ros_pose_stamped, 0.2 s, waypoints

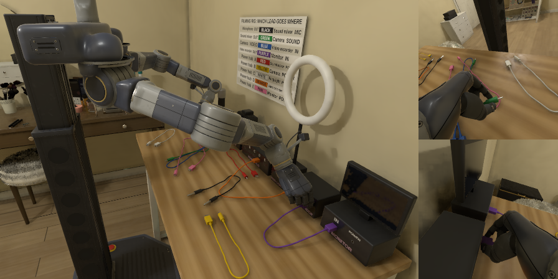R 611 -376 47, 38 -2 -93, -5 -100 0, 4, tips 15 33 124, 16 60 125, 7 45 63, -10 43 56, -22 42 51. L 397 292 68, -26 22 -94, 64 77 0, 0, tips 16 -36 125, 16 -58 125, 6 -45 62, -10 -42 56, -22 -42 51. Base. Camera 131 -900 567, 27 87 -43, 96 -29 0
right_pose: {position: {x: 0.6111, y: -0.3761, z: 0.0473}, orientation: {x: 0.981, y: -0.023, z: 0.192, w: 0.005}}
right_gripper: {position: 0.0044}
right_thumb: {thumb_x: 0.0148, thumb_y: 0.0335, thumb_z: 0.1235}
right_index: {index_x: 0.0155, index_y: 0.0604, index_z: 0.1252}
right_middle: {middle_x: 0.0069, middle_y: 0.0453, middle_z: 0.0629}
right_ring: {ring_x: -0.0098, ring_y: 0.0428, ring_z: 0.0556}
right_little: {little_x: -0.0216, little_y: 0.0415, little_z: 0.0512}
left_pose: {position: {x: 0.3968, y: 0.2919, z: 0.0678}, orientation: {x: -0.335, y: -0.926, z: -0.060, w: 0.163}}
left_gripper: {position: 0.0004}
left_thumb: {thumb_x: 0.0160, thumb_y: -0.0358, thumb_z: 0.1246}
left_index: {index_x: 0.0160, index_y: -0.0575, index_z: 0.1254}
left_middle: {middle_x: 0.0065, middle_y: -0.0448, middle_z: 0.0623}
left_ring: {ring_x: -0.0100, ring_y: -0.0425, ring_z: 0.0561}
left_little: {little_x: -0.0219, little_y: -0.0416, little_z: 0.0509}
base: {forward: 0.0000, left: 0.0000, turn_left: 0.000}

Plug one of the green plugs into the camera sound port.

right_pose: {position: {x: 0.6099, y: -0.3763, z: 0.0463}, orientation: {x: 0.981, y: -0.022, z: 0.195, w: 0.004}}
right_gripper: {position: 0.0000}
right_thumb: {thumb_x: 0.0245, thumb_y: 0.0697, thumb_z: 0.1053}
right_index: {index_x: 0.0235, index_y: 0.0245, index_z: 0.1052}
right_middle: {middle_x: 0.0069, middle_y: 0.0454, middle_z: 0.0629}
right_ring: {ring_x: -0.0101, ring_y: 0.0423, ring_z: 0.0559}
right_little: {little_x: -0.0212, little_y: 0.0414, little_z: 0.0518}
left_pose: {position: {x: 0.3975, y: 0.2918, z: 0.0675}, orientation: {x: -0.335, y: -0.926, z: -0.060, w: 0.163}}
left_gripper: {position: 0.0000}
left_thumb: {thumb_x: 0.0181, thumb_y: -0.0579, thumb_z: 0.1164}
left_index: {index_x: 0.0196, index_y: -0.0372, index_z: 0.1165}
left_middle: {middle_x: 0.0065, middle_y: -0.0449, middle_z: 0.0623}
left_ring: {ring_x: -0.0101, ring_y: -0.0427, ring_z: 0.0560}
left_little: {little_x: -0.0212, little_y: -0.0418, little_z: 0.0515}
base: {forward: 0.0002, left: 0.0000, turn_left: 0.001}
